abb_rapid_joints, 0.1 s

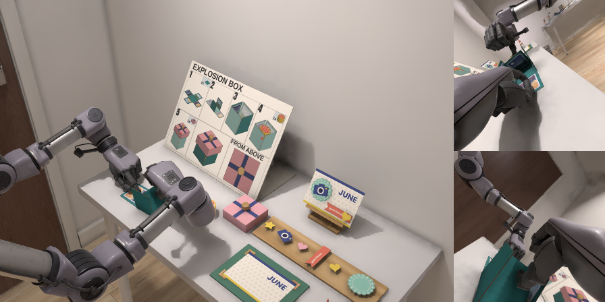R joints 33 5 72 91 -85 -83, 590 -52 93, 17 76 -63, -3 64 77, 18, tips 15 7 120, 21 35 72, 5 43 74, -11 40 67, -27 37 59. L joints 38 -5 64 49 -92 -77, 591 67 -9, 2 -27 -96, -8 96 -27, 0, tips 33 -78 95, 26 -110 121, 5 -40 64, -11 -37 59, -27 -36 55. Torso joints 558. Base. Camera -21 -960 974, 57 57 -59, 70 -72 -1
T_ROB_R: MoveAbsJ [32.7,5.0,71.7,91.0,-85.3,-82.7], vmax, fine, tool0;
T_ROB_R: g_MoveTo 17.6;
T_ROB_R: Set_thumb [15.1,6.6,120.4];
T_ROB_R: Set_index [20.8,35.0,72.4];
T_ROB_R: Set_middle [5.0,43.5,73.8];
T_ROB_R: Set_ring [-11.3,40.1,66.7];
T_ROB_R: Set_little [-27.0,37.2,59.2];
T_ROB_L: MoveAbsJ [37.7,-4.6,63.7,48.5,-91.7,-77.0], vmax, fine, tool0;
T_ROB_L: g_MoveTo 0.0;
T_ROB_L: Set_thumb [33.1,-78.2,94.8];
T_ROB_L: Set_index [26.5,-110.1,120.9];
T_ROB_L: Set_middle [5.0,-39.9,64.0];
T_ROB_L: Set_ring [-11.2,-37.3,59.0];
T_ROB_L: Set_little [-26.9,-36.4,54.7];
Set_torso [558.1];
Set_base [0.0,0.0,0.0];

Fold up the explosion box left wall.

T_ROB_R: MoveAbsJ [32.5,4.5,67.0,93.6,-85.2,-89.4], vmax, fine, tool0;
T_ROB_R: g_MoveTo 17.2;
T_ROB_R: Set_thumb [15.3,7.1,120.3];
T_ROB_R: Set_index [20.4,34.8,73.0];
T_ROB_R: Set_middle [5.0,43.5,74.2];
T_ROB_R: Set_ring [-11.3,40.9,66.1];
T_ROB_R: Set_little [-26.8,37.3,59.3];
T_ROB_L: MoveAbsJ [37.5,-4.8,63.6,47.4,-91.7,-77.2], vmax, fine, tool0;
T_ROB_L: Set_thumb [33.1,-78.1,94.8];
T_ROB_L: Set_index [25.4,-104.7,123.5];
T_ROB_L: Set_middle [5.0,-39.8,64.8];
T_ROB_L: Set_ring [-11.0,-37.2,59.0];
T_ROB_L: Set_little [-26.6,-35.9,54.9];
Set_base [0.1,0.0,0.0];
